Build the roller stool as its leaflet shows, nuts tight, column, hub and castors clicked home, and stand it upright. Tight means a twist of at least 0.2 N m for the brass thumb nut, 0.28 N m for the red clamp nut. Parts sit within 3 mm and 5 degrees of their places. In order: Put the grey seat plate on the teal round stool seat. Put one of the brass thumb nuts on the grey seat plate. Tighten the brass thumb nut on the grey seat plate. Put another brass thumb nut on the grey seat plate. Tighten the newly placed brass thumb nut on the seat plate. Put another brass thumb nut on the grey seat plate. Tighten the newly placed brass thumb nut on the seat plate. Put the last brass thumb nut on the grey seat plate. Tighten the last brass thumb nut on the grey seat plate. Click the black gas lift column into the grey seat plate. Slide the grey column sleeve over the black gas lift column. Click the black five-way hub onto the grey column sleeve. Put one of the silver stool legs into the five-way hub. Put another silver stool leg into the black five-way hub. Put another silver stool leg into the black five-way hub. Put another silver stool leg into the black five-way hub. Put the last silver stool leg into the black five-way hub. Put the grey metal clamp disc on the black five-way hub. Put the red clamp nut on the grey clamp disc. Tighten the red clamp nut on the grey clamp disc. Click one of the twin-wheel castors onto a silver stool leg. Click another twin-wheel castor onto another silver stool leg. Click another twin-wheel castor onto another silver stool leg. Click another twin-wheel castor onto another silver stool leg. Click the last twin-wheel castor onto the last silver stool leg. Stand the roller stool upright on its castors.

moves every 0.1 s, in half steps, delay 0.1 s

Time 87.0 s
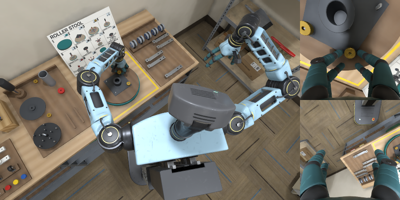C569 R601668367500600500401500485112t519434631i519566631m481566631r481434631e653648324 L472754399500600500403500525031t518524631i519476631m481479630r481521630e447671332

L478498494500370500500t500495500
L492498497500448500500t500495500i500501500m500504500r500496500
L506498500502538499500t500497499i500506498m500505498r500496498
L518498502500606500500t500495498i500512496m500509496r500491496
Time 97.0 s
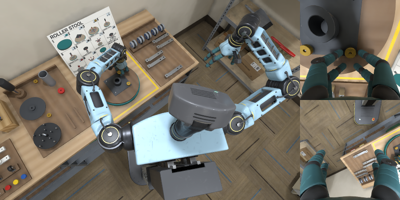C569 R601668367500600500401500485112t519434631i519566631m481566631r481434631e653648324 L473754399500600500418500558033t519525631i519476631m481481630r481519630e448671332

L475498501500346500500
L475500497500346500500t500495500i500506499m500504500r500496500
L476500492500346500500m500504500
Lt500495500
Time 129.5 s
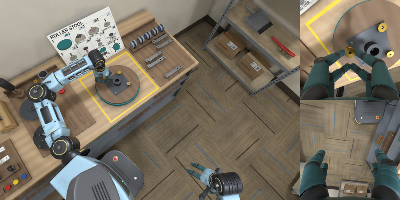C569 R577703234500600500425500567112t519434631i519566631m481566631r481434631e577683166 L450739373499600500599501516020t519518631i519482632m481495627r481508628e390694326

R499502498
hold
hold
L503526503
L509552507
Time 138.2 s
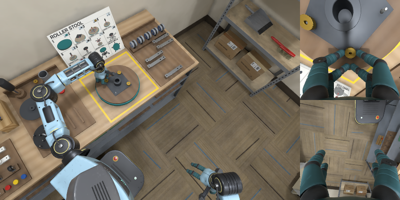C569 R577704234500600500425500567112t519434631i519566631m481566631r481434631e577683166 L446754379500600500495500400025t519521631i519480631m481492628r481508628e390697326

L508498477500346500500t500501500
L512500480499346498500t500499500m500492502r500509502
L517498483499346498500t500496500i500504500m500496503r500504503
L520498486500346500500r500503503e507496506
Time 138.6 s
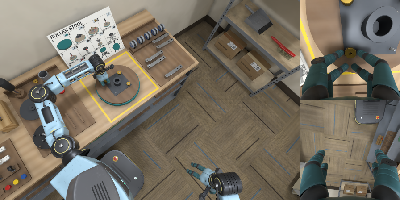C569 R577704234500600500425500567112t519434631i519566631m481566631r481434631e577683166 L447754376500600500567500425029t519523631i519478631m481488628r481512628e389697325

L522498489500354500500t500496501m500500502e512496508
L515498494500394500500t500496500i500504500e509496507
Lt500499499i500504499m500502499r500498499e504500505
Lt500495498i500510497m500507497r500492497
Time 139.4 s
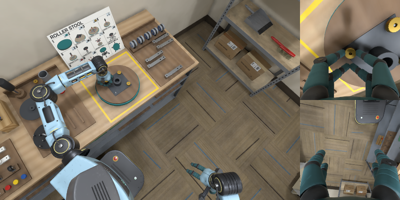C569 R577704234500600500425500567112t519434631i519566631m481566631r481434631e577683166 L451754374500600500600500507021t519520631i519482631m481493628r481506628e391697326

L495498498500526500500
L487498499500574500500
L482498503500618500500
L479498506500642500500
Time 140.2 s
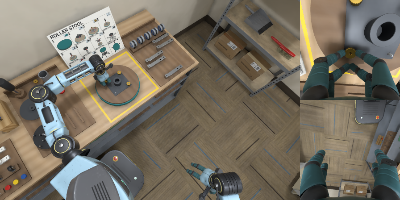C569 R577704234500600500425500567112t519434631i519566631m481566631r481434631e577683166 L447754377500600500551500414020t519519631i519483631m481494628r481506628e390697325

L496498523500654500500e514496509
L503498523500654500500e517500510
Lt500495499i500507498m500503499r500497499e512500508
L497498499502506499500t500499500i500499500m500501500r500500499
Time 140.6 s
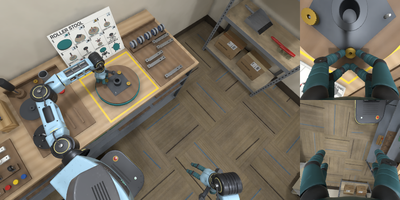C569 R577704234500600500425500567112t519434631i519566631m481566631r481434631e577683166 L446754380500600499467499406020t519519631i519483631m481494628r481506628e392697327

L494498485500418500500t500502500i500498500m500498500r500502500
L496498478500368500500t500504500i500496500m500496500r500504500
L500500474500352500500t500504500i500496500m500495500r500504500
L505500474500348500500
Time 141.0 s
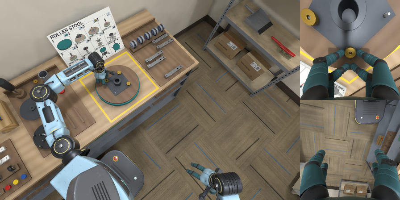C569 R577704234500600500425500567112t519434631i519566631m481566631r481434631e577683166 L446754379500600500507500400027t519523631i519479631m481491629r481509628e390697326

L512500476500346500500t500499500i500499500m500490502r500510502
L516498481500346500500m500490502r500511502
L519498484500344500500t500495500i500506500m500498502r500503502e507496506
L521498487500346500500t500495500e511494506
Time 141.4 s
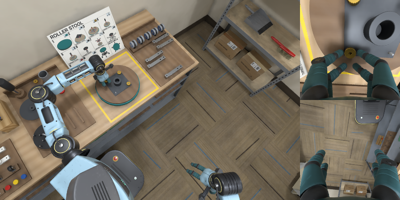C569 R577704234500600500425500567112t519434631i519566631m481566631r481434631e577683166 L447754375500600500575500434030t519523631i519477631m481483630r481516630e389697325

Lt500495500i500506500
L499500498500494500500t500499500i500502499m500501500r500500501
L487500501500580500500t500496498i500508497m500505498r500495498
L479500506500630500500t500492497i500514495m500510496r500490496
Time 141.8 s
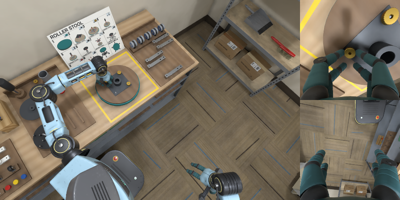C569 R577704234500600500425500567112t519434631i519566631m481566631r481434631e577683166 L450754374500600500598500482023t519520631i519480632m481485631r481516631e390696326

L478498511500648500500t500491497i500516494m500512495r500487495
L482498516500654500500r500491496
L488498520500656500500t499490497i500515495m500506498r500494498
L493498520500656500500
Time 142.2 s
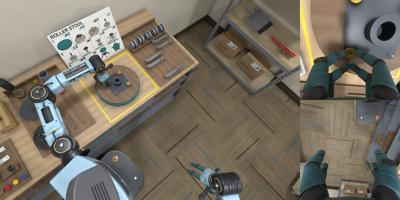C569 R577704234500600500425500567112t519434631i519566631m481566631r481434631e577683166 L447754376500600500561500421020t519519631i519482631m481493627r481507627e389697325

L498498522500654500500
Re499500503 L503498523500654500500e517494510
L503498514502600499500t500495499i500508498m500502499r500498499
L499496498502506499500t501500500i500499500m500500499r500500499
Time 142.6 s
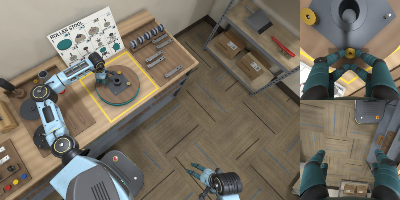C569 R577704234500600500425500567112t519434631i519566631m481566631r481434631e577683166 L446754380500600499476499403020t518518631i519482631m481494628r481507628e391697326

L495498487500420500500t500502500i500498500m500498500r500502500
L496498478500370500500t500504499i500496499m500496500r500504500
L500498474500352500500i500496499m500496500r500504500
L505498474500346500500t500502500i500497500
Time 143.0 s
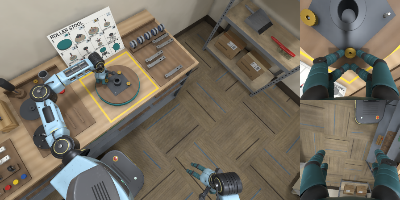C569 R577704234500600500425500567112t519434631i519566631m481566631r481434631e577683166 L446754379500600500506500400027t518522631i519479631m481491628r481509628e390697326

L510500477500346500500t500500501m500492502r500508502
L516500481499346498500m500490503r500509503
L518498484499346498500t500496500i500505500m500497503r500503503
L522498489500346500500t500495500e509496507
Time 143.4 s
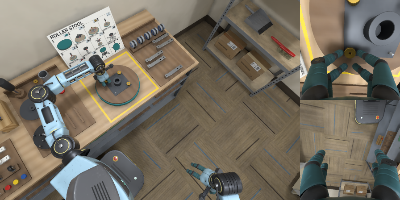C569 R577704234500600500425500567112t519434631i519566631m481566631r481434631e577683166 L448754375500600500575500434030t518523631i519477631m481485629r481515629e389697325

L514498492500398500500t500495500i500505500
L499498498500494500500t500498500i500505500
L486500501500580500500t500497499i500506498m500504499r500496499
L479500506500630500500t500494498i500512496m500509497r500491497
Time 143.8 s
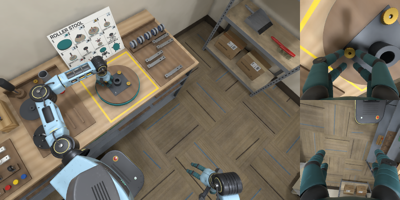C569 R577704234500600500425500567112t519434631i519566631m481566631r481434631e577682165 L450754374500600500599500488023t518519631i519480632m481485631r481515631e390696326

L481498512500648500500t500491496i500515494m500513494r500487494
L482498516500654500500
L488498518500654500500t500489497i500515495m500508497r500492497
L491498521502654499500
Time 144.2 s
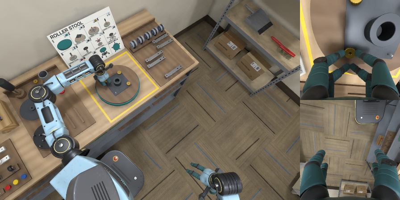C569 R577704234500600500425500567112t519434631i519566631m481566631r481434631e577682165 L447754376500600500561500421020t519518630i519482631m481494627r481507627e389697325

Re501502502 L498498522502654499500e514494507
L503498523502656499500
L503498514500602500500t500495499i500508498m500503499r500497499
L500498500500506500500t500500499i500500499m500500499r500500499
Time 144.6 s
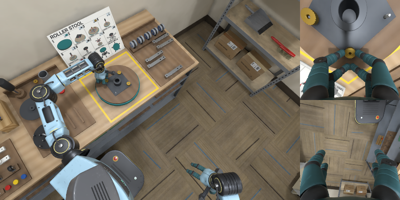C569 R577704234500600500425500567112t519434631i519566631m481566631r481434631e577683166 L446754380500600500466500406020t519518631i519482631m481494628r481506628e392696327

L497498486500418500500t500502500i500498500m500498500r500502500
L496498478500370500500t500504500i500496500m500496500r500504500
L500498474500352500500t500505500i500494500m500490501r500510501
L505498474500346500500t500505500i500494500m500488502r500512502
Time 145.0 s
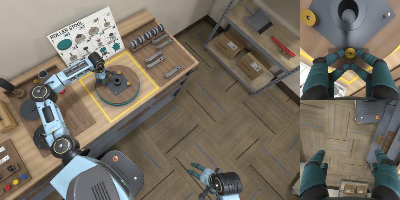C569 R577704234500600500425500567112t519434631i519566631m481566631r481434631e577683166 L446754378500600500506500400027t519522631i519479631m481491628r481509628e390697326

L510500477500346500500t500501500i500499500m500489502r500511502
L514498481500346500500t500499500m500492502r500507502
L518500484500346500500t500495500i500505500m500502502r500498502
Re501502502 L522500489500346500500t500495500i500505500m500503501r500497501e512496508
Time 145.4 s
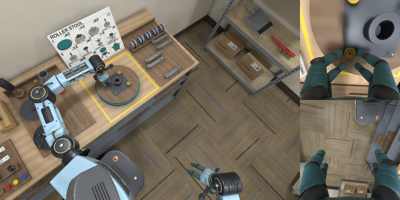C569 R577704234500600500425500567112t519434631i519566631m481566631r481434631e577683166 L447754375500600500575500434032t519524631i519476631m481480630r481520630e389697325

L519498493500372500500t500495500i500505500m500504500r500496500
L511498496500420500500t500495500i500505500m500504500r500496500
L505498496500462500500t500498499i500503499m500503499r500497499
L501498497t500494498i500509497m500508497r500492497
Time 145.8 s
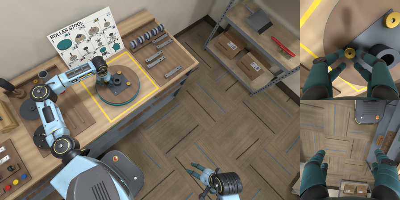C569 R577704234500600500425500567112t519434631i519566631m481566631r481434631e577683166 L451754374500600500600500502024t518520632i519480632m481483631r481517631e391696326

Lt500491496i500515494m500512495r500488495
Lt500490496i500516494m500512495r500488495
L497498497500508500500t500489496m500509496r500491496
L490498497500550500500t500490497m500505498r500495498
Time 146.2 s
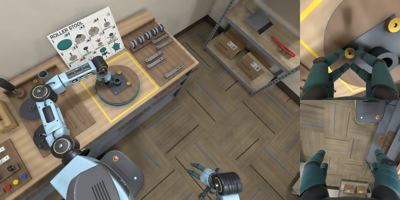C569 R577704234500600500425500567112t519434631i519566631m481566631r481434631e577683166 L451754374500600500600500508021t519518631i519481631m481494627r481507627e391696326

L483498500500598500500
L478498504500634500500
L478496509500648500500
L480498514500652500500
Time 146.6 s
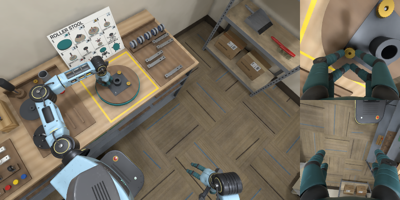C569 R577704234500600500425500567112t519434631i519566631m481566631r481434631e577683166 L449754374500600500593500464021t519518631i519481631m481494627r481506627e390697326

L486498519500654500500
L489498521502654499500
Re500500500 L494498522502654499500e511494506
L500498522500654500500
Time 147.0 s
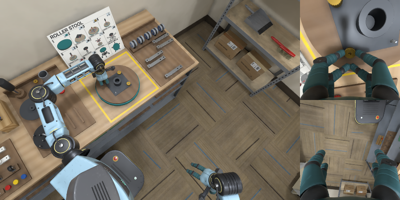C569 R577704234500600500425500567112t519434631i519566631m481566631r481434631e577683166 L446754377500600500531500405020t519518631i519482631m481494627r481506627e390697326

L504496520500638500500t500492498i500511497m500504499r500496499
L501498508500556500500t500497499i500504499m500501499r500499499
L497498493500460500500t500501500i500499500m500499500r500501500
L495498481500390500500t500503500i500497500m500497500r500503500
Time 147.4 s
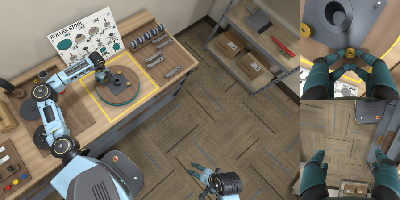C569 R577704234500600500425500567112t519434631i519566631m481566631r481434631e577683166 L446754381500600499459499409021t519519631i519482631m481493628r481507628e392696327

L499498475500358500500t500504500i500495500m500495500r500505500
L503498475500350500500m500496500r500504500
L508498476500346500500t500501500i500498500m500493501r500507501
L513500478500346500500i500500499m500491502r500509502
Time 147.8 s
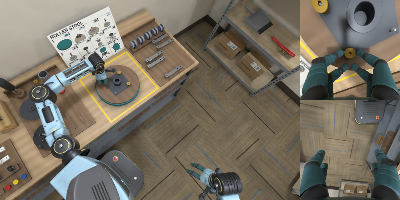C569 R577704234500600500425500567112t519434631i519566631m481566631r481434631e577683166 L446754377500600500528500404030t519523631i519477631m481489628r481511628e390697326

L516500481500346500500t500495500i500505500m500497503r500503503
L520500486500346500500t500495500e507496506
L520498490500362500500t500495500m500501502e509496507
L507498495500446500500i500505500m500501501e504496505
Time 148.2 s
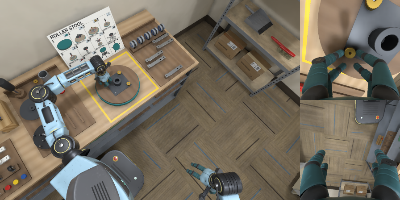C569 R577704234500600500425500567112t519434631i519566631m481566631r481434631e577683166 L449754374500600500596500472024t519520631i519480631m481484631r481516631e390697326

L492498501500540500500t500497499i500506498m500503499r500497499e496500500
L483500505500612500500t500493497i500511496m500509496r500492497e492500497
L480500510500642500500t500490496i500515494m500513494r500487495e495500498
L482498514500652500500e497500499
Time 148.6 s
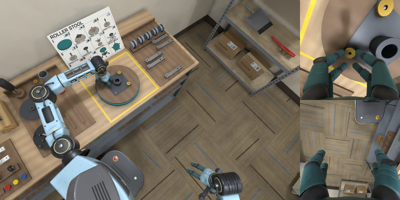C569 R577704234500600500425500567112t519434631i519566631m481566631r481434631e577683166 L448754375500600500589500453020t519518631i519482631m481489629r481511629e390697325

L485498517500654500500t500490497i500515495e503500501
L488498520502654499500e506500504
L494498522502654499500m500504499e511500506
L500498522500654500500e516500509
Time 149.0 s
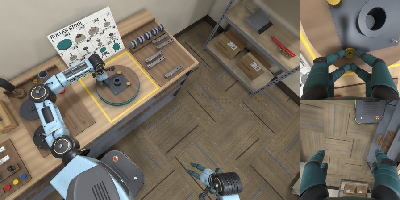C569 R577704234500600500425500567112t519434631i519566631m481566631r481434631e577683166 L446754378500600500520500402020t519518631i519482631m481494627r481506628e390697326

L504498520500638500500t500493498i500511496m500503499r500497499e517500510
L503498507500556500500t500497499i500504498m500501499r500499499e509500505
L499498492500460500500t500501500i500499500m500499500r500501500e497500497
L495498481500390500500t500503500i500497500m500497500r500503500e489500494
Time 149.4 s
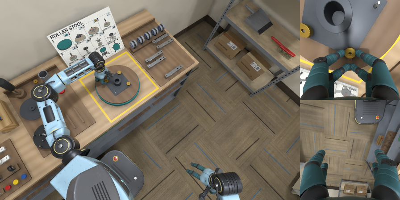C569 R577704234500600500425500567112t519434631i519566631m481566631r481434631e577683166 L446754380500600499461500408021t519519631i519481631m481493627r481507628e392697327

L497498475500358500500t500504500i500495500m500495500r500505500e486500493
L503498475500348500500r500504500e489500494
L508498476500346500500e494500496
L513498478500346500500i500501500m500492502r500508502e500500500
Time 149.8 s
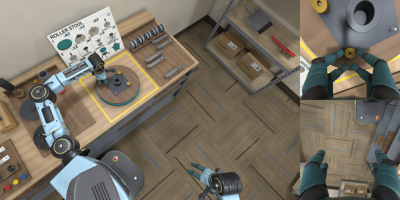C569 R577704234500600500425500567112t519434631i519566631m481566631r481434631e577683166 L446754377500600500527500404029t519523631i519477631m481489628r481511628e390697325

L516498481500346500500t500495500i500505500m500497503r500503503e505500502
L520498486500346500500m500498503r500502503e509500505
L520500490500362500500t500495500i500505500m500500502e509500507
L507500495500444500500i500505500e506500504
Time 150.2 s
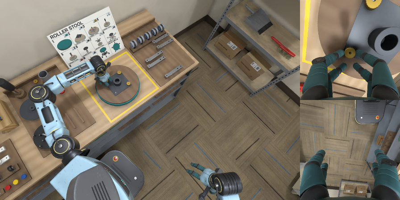C569 R577704234500600500425500567112t519434631i519566631m481566631r481434631e577683166 L449754374500600500596500471023t519519631i519480631m481485630r481515631e390697326

L492500501500540500500t500497499i500505499m500503499r500496499e497500499
L483498505500610500500t500493497i500511496m500508496r500491496e494500496
L480498510500642500500t500490496i500515494m500513494r500487494e495500498
L482498514500652500500e499500498
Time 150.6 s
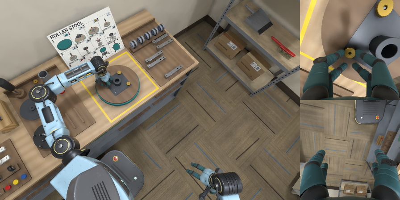C569 R577704234500600500425500567112t519434631i519566631m481566631r481434631e577683166 L448754375500600500589500454020t519518631i519481631m481489629r481510629e390697325

L485498517500654500500t500490497i500515495m500507498r500493497e503500501
L488498520500654500500e508500503
L494498522500654500500e512500508
L500498522502656499500e516500509
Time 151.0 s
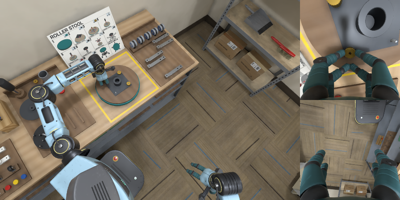C569 R577704234500600500425500567112t519434631i519566631m481566631r481434631e577683166 L446754377500600500530500405020t519518631i519482631m481493627r481506627e390697325

L504498520502638499500t500493498i500511496m500504499r500496499e517500510
L501498508500556500500t500498500i500504499m500501500r500499500e509500505
L497498493500460500500t500501500i500499500m500499500r500501500e497500499
L496498480500388500500t500503500i500497500m500497500r500503500e489500494
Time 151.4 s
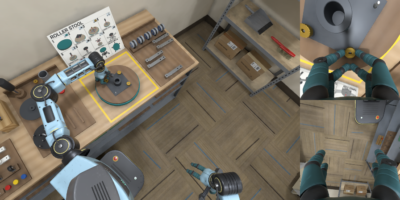C569 R577704234500600500425500567112t519434631i519566631m481566631r481434631e577683166 L446754381500600500460500408021t519519631i519481631m481493628r481507628e392696327

L499498475500358500500t500504500i500495500m500495500r500505500e486500493
L503498475500348500500e491500495
L508498476500346500500e494500496
L511500479500346500500t500500499i500500499m500492502r500508502
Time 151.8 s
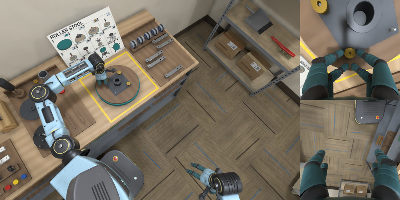C569 R577704234500600500425500567112t519434631i519566631m481566631r481434631e577683166 L446754377500600500538500407030t519523631i519477631m481489628r481511628e389696325

L516500481500346500500t500495500i500505500m500497503r500503503
L520500486500346500500
L522498491500354500500
L516498496500394500500t499500500i500505500
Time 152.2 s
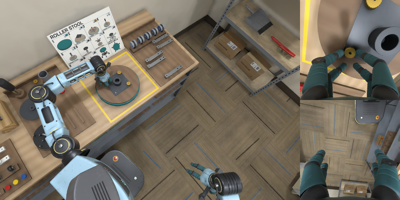C569 R577704234500600500425500567112t519434631i519566631m481566631r481434631e577683166 L449754374500600500596500471023t519519631i519480631m481485631r481515631e390697326

Lt500497499i500505499m500503499r500496499
Lt500493497i500510496m500509496r500491496
Lt500489496i500515494m500514494r500486494
hold
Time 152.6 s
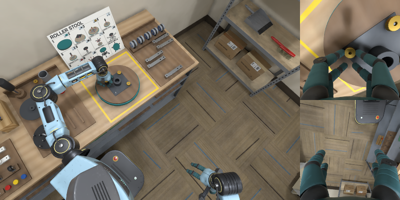C569 R577704234500600500425500567112t519434631i519566631m481566631r481434631e577683166 L451754374500600500600500506021t519519631i519481631m481490629r481510629e391697326

hold
L491498499500548500500t500490497
L483498500500598500500
L478498504500636500500
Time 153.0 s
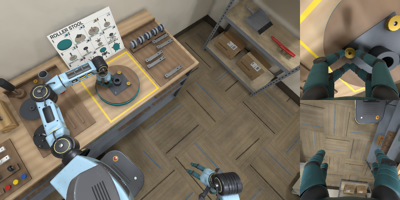C569 R577704234500600500425500567112t519434631i519566631m481566631r481434631e577683166 L450754374500600500600500493020t519518631i519482631m481494628r481506628e390697326

L478498509500648500500
Re500500500 L482498514500652500500e497494499
L485498517500654500500
L488498520501654497500
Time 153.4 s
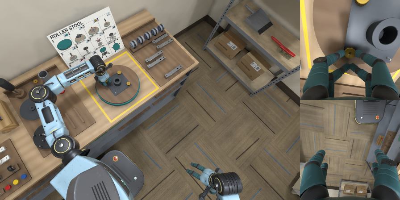C569 R577704234500600500425500567112t519434631i519566631m481566631r481434631e577683166 L447754376500600500561500420020t519518631i519482631m481494628r481506628e390697325

L494498522499654498500
L500498522500654500500
L504496520502638499500t500493498i500511496m500504498r500496498
L500498506502554499500t500498499i500504499m500501499r500499499
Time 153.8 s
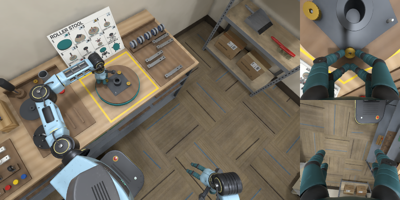C569 R577704234500600500425500567112t519434631i519566631m481566631r481434631e577683166 L446754380500600499476499403020t519518631i519482631m481494628r481506628e391697326

L497498493502460499500t500501500i500499500m500499500r500501500
L496498480500388500500t500503500i500497500m500497500r500503500
L499498477500358500500t500504500i500495500m500495500r500505500
L503498475500348500500e492496497
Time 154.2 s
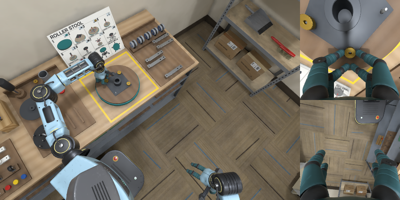C569 R577704234500600500425500567112t519434631i519566631m481566631r481434631e577683166 L446754379500600500496500400026t519521631i519479631m481492628r481508628e390697326

Re501502504 L508498476500346500500t500501500m500496501r500504501e495494498
L513498478500346500500i500501500m500492502r500509502e500494500
L517500483500346500500t500495500i500505500m500497503r500503503
L520498486499346498500
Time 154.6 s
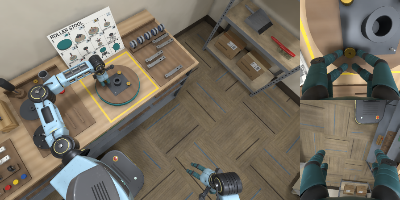C569 R577704234500600500425500567112t519434631i519566631m481566631r481434631e577683166 L448754375500600500575500434029t519523631i519477631m481485629r481515629e389696325

L518500491499362498500t500495500i500505500
L507498495500444500500t500498500i500505500
L492498501500540500500t500497499i500505499m500504499r500496499
L483500505500612500500t500493497i500511496m500509496r500491496
